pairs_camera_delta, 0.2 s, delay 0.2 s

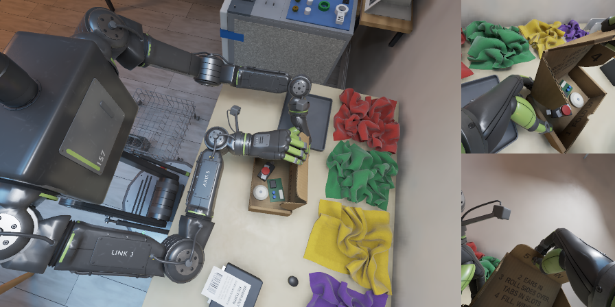R 187 -10 641, 84 32 45, 53 -24 -81, 0, tips 15 41 123, 21 52 126, 5 53 124, -13 54 122, -28 58 109. L 186 -1 811, -55 70 45, -82 -57 -10, 84, tips 15 3 124, 24 -96 125, 6 -96 125, -10 -41 66, -22 -39 60. Base. Camera 1615, -1 -37 -93

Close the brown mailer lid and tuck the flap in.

R: position x=+5 y=+10 z=+23 rotation rx=-3.8 ry=+23.5 rz=-9.1 thumb thumb_x=+5 thumb_y=+34 thumb_z=-20 index index_x=-2 index_y=-23 index_z=-12 middle middle_x=+0 middle_y=-9 middle_z=-5 ring ring_x=+1 ring_y=-8 ring_z=-4 little little_x=+1 little_y=-3 little_z=-1 | L: position x=+0 y=+1 z=+2 rotation rx=-0.1 ry=+0.3 rz=-0.2 grip=-3 thumb thumb_x=-4 thumb_y=-4 thumb_z=+1 index index_x=+0 index_y=+0 index_z=+0 middle middle_x=+0 middle_y=+0 middle_z=+0 ring ring_x=+0 ring_y=+0 ring_z=+0 little little_x=+0 little_y=+0 little_z=+0 | base forward=+0 left=+0 turn_left=+0.0
